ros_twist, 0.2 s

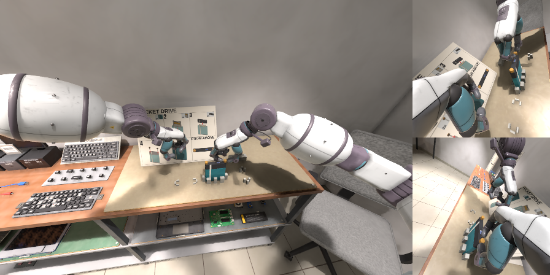R 591 -212 132, 1 -1 -100, 39 92 0, 7, tips 25 38 133, 27 77 135, 8 54 92. L 676 -10 145, 0 0 -100, -60 80 0, 13, tips 24 -34 133, 26 -82 135, 9 -54 93. Camera 204 -23 587, 77 -21 -61, -26 -97 0

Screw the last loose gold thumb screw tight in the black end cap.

right_twist: {linear: {x: -0.002, y: 0.007, z: -0.004}, angular: {x: 0.01, y: 0.00, z: 1.88}}
right_gripper: {position: 0.008}
right_thumb: {thumb_x: -0.005, thumb_y: 0.002, thumb_z: -0.002}
right_index: {index_x: 0.000, index_y: 0.009, index_z: 0.004}
right_middle: {middle_x: 0.000, middle_y: 0.000, middle_z: 0.000}
left_twist: {linear: {x: 0.000, y: 0.000, z: 0.000}, angular: {x: 0.00, y: 0.00, z: 0.00}}
left_gripper: {position: 0.013}
left_thumb: {thumb_x: 0.000, thumb_y: 0.000, thumb_z: 0.000}
left_index: {index_x: 0.000, index_y: 0.000, index_z: 0.000}
left_middle: {middle_x: 0.000, middle_y: 0.000, middle_z: 0.000}
